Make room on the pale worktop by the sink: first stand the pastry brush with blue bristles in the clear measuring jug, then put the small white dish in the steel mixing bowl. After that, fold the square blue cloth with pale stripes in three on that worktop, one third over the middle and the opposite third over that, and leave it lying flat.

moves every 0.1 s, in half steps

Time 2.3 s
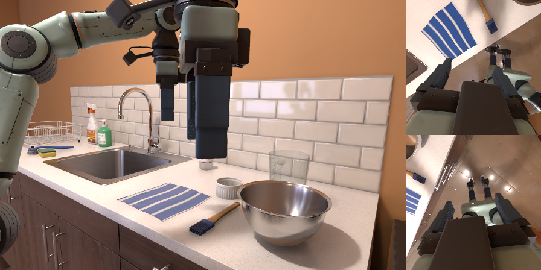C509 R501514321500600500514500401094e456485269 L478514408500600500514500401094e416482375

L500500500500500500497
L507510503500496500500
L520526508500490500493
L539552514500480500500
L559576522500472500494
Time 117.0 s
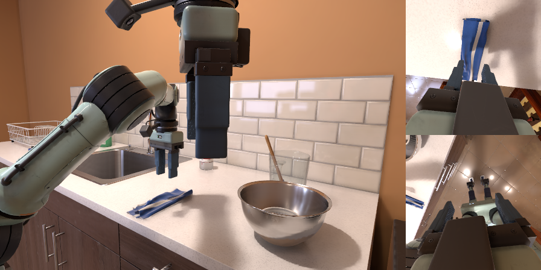C509 R501514321500600500514500401094e456485269 L474560432499600499578500438042e466503358

L553566597502496499500e520560598
L544566577e519558579
L532564553502498499504e518552553
L519556528
L512544511
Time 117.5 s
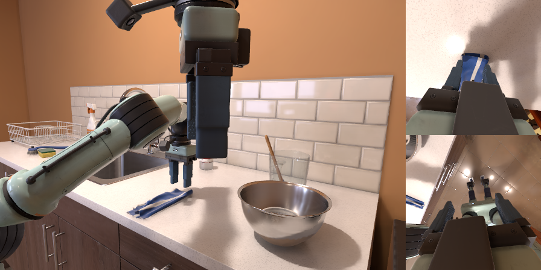C509 R501514321500600500514500401094e456485269 L483572446499600500579500439046e470513373

L508534501502500499503
L506528498
L505526497500500500500
L502520496
L500514497
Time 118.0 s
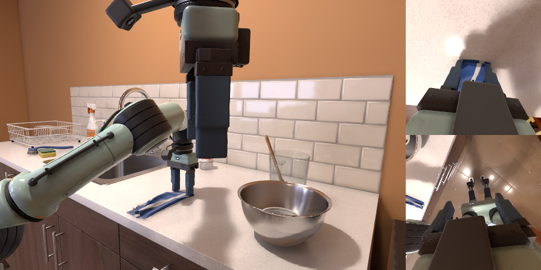C509 R501514321500600500514500401094e456485269 L484578446500600500579500439049e471515373

hold
L500504500
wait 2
L500484500
L499464498500500500504
L493436490e487474492
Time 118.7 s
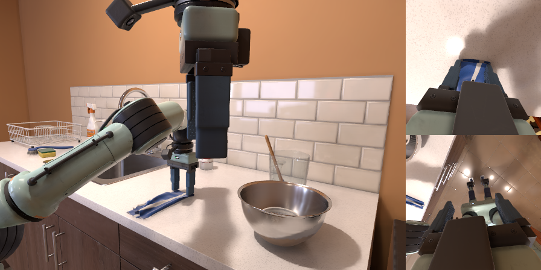C509 R501514321500600500514500401094e456485269 L484577446500600500579500439054e471515372

L485418479500500500507e483462480
L471410459e480450460
L458408444500502500508e476440444
L449410431e472438432
L446410426498502501508e470442429
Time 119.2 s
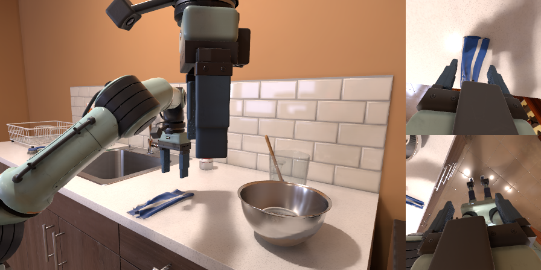C509 R501514321500600500514500401094e456485269 L478560439500600501579500438069e467505364

L446410426e470448429
L447414427498502501503e470456433
L454426437e474466442
L463442450e481476455
L477464467e489488474
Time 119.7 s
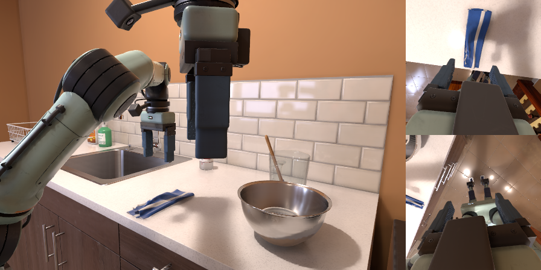C509 R501514321500600500514500401094e456485269 L468543425500600501578500437080e461497352

L489482484
hold
hold
L500498500
hold
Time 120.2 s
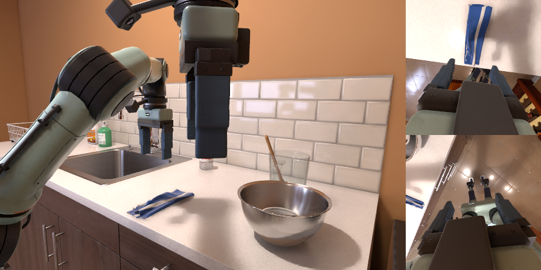C509 R501514321500600500514500401094e456485269 L467542423500600500578500437080e461496350

hold
hold
hold
hold
hold
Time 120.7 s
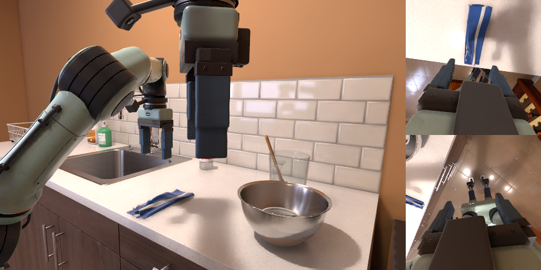C509 R501514321500600500514500401094e456485269 L467542424500600500578500437080e461496350

done
